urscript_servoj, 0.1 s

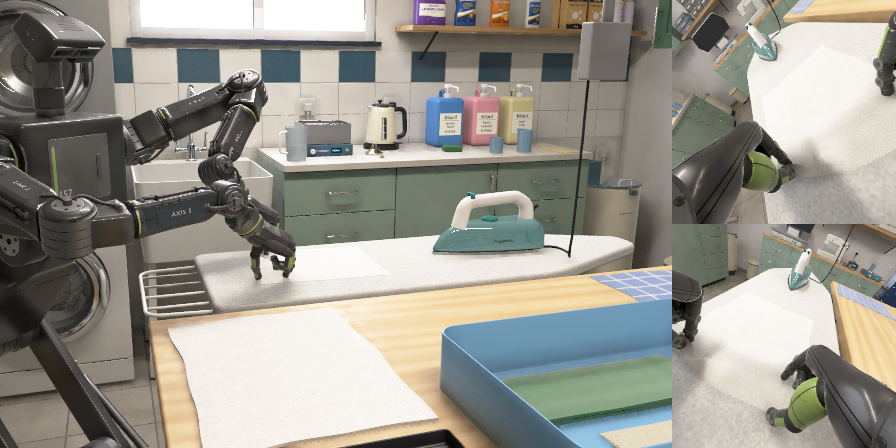R joints 75 11 -79 78 73 -54 29, 515 122 14, -20 22 -95, 74 68 0, 29, tips 16 13 125, 15 72 125, 6 44 74, -10 40 66, -22 39 59. L joints -56 138 39 133 62 -80 135, 401 260 15, -1 2 -100, -71 -70 -1, 0, tips 15 -37 125, 17 -50 125, 6 -45 63, -10 -43 56, -22 -42 51. Torso joints 377. Camera 1248 -1046 462, -44 87 -24, 89 45 1
servoj([1.3159, 0.1920, -1.3862, 1.3675, 1.2789, -0.9432, 0.5063]) # right
rq_move(177) # right
set_thumb([0.016, 0.013, 0.125]) # right
set_index([0.015, 0.072, 0.125]) # right
set_middle([0.006, 0.044, 0.074]) # right
set_ring([-0.010, 0.040, 0.066]) # right
set_little([-0.022, 0.039, 0.059]) # right
servoj([-0.9779, 2.4045, 0.6879, 2.3157, 1.0821, -1.4004, 2.3555]) # left
rq_move(255) # left
set_thumb([0.015, -0.037, 0.125]) # left
set_index([0.017, -0.050, 0.125]) # left
set_middle([0.006, -0.045, 0.063]) # left
set_ring([-0.010, -0.043, 0.056]) # left
set_little([-0.022, -0.042, 0.051]) # left
set_torso([0.377])

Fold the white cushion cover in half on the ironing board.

servoj([1.3126, 0.1833, -1.3867, 1.3514, 1.2771, -0.9360, 0.4981]) # right
rq_move(182) # right
set_thumb([0.015, 0.013, 0.125]) # right
set_index([0.015, 0.067, 0.125]) # right
set_middle([0.006, 0.044, 0.075]) # right
set_ring([-0.010, 0.040, 0.065]) # right
set_little([-0.022, 0.040, 0.059]) # right
servoj([-0.9793, 2.4048, 0.6868, 2.3144, 1.0801, -1.3996, 2.3556]) # left
rq_move(254) # left
set_thumb([0.017, -0.061, 0.115]) # left
set_index([0.021, -0.028, 0.114]) # left
set_little([-0.021, -0.041, 0.051]) # left
